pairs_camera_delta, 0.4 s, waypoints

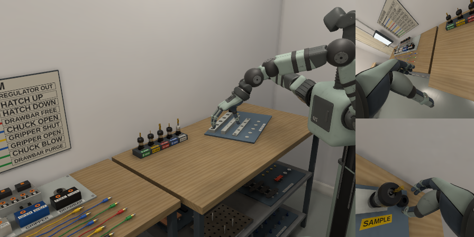R 402 -94 2127, 3 94 34, -37 -31 88, 43, tips 12 11 105, 20 67 105, 6 67 105, -8 34 55. L 186 17 1158, 3 94 35, 99 -7 10, 81, tips 13 10 103, 18 -89 104, 3 -89 105, -11 -90 102. Base. Camera 1579, -3 -94 -35

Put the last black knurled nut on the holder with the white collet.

R: position x=-1 y=+33 z=+14 grip=+1 thumb thumb_x=+0 thumb_y=+0 thumb_z=+0 index index_x=-1 index_y=+0 index_z=+0 middle middle_x=+0 middle_y=+0 middle_z=+0 ring ring_x=+0 ring_y=+0 ring_z=+0 | L: position x=+0 y=+0 z=+0 | base forward=+0 left=+0 turn_left=+0.0
